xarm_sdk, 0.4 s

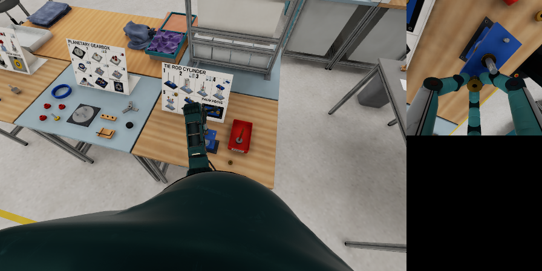R 551 141 968, 0 0 -100, -100 -6 0, 20, tips 0 -17 152, 16 9 152, -16 9 152. Base. Camera 95 14 1720, 48 11 -87, 21 -98 0
arm.set_servo_cartesian([550.8, 141.0, 967.8, -179.9, -0.1, -86.7])
arm.set_gripper_position(112)
arm.move_thumb(0.0, -17.3, 152.0)
arm.move_index(16.3, 9.4, 151.8)
arm.move_middle(-15.7, 9.0, 152.2)
base.move(0.0, 0.0, 0.0)

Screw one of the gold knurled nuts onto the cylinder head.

arm.set_servo_cartesian([550.5, 141.1, 964.7, -179.9, -0.1, -86.7])
arm.set_gripper_position(26)
arm.move_thumb(0.0, -4.2, 145.1)
arm.move_index(1.2, 0.4, 142.9)
arm.move_middle(0.3, -2.9, 142.3)
base.move(-0.1, 0.0, 0.0)
